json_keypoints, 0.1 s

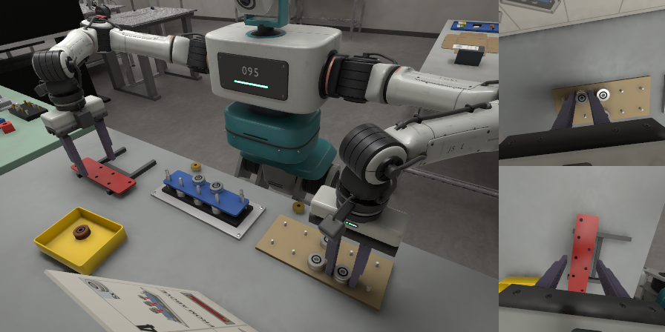R 445 -308 56, 0 0 -100, -100 2 0, 72. L 410 350 23, -1 0 -100, -1 -100 0, 31. Base. Camera 741 391 492, -66 -46 -60, -54 84 -5
{"right": {"points": [445.4, -307.9, 176.3, 491.3, -309.2, 56.3, 399.5, -307.7, 56.3]}, "left": {"points": [411.4, 349.9, 143.3, 409.7, 324.5, 23.3, 410.4, 375.5, 23.4]}, "base": [0.0, 0.0, 0.000]}

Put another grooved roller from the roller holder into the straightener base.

{"right": {"points": [445.5, -307.7, 176.6, 491.3, -309.0, 56.6, 399.6, -307.5, 56.6]}, "left": {"points": [411.2, 350.0, 148.9, 409.9, 340.0, 28.9, 410.2, 360.0, 28.9]}, "base": [-0.2, 0.0, 0.000]}
